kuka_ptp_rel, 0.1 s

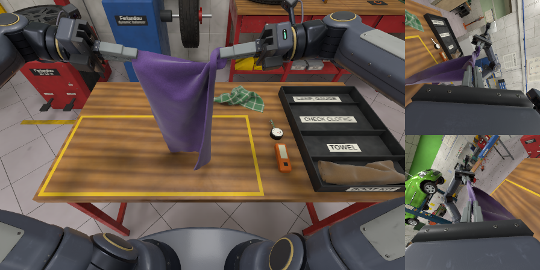R joints 28 15 42 86 52 75 -44, 437 -49 400, -2 99 -16, 68 -10 -72, 4. L joints 61 24 74 81 37 82 -20, 434 152 399, -1 -99 -16, -45 -14 88, 4. Torso joints 430. Base. Head 0 52. Camera 47 0 616, 61 0 -79, 0 -100 0

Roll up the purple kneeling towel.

R: PTP_REL {A1 0.35, A2 -0.91, A3 0.35, A4 0.33, A5 -0.37, A6 0.60, A7 -3.20}
R: GRIP(0.0)
L: PTP_REL {A1 1.35, A2 -0.64, A3 1.19, A4 0.44, A5 -0.13, A6 0.50, A7 -2.79}
L: GRIP(0.0)
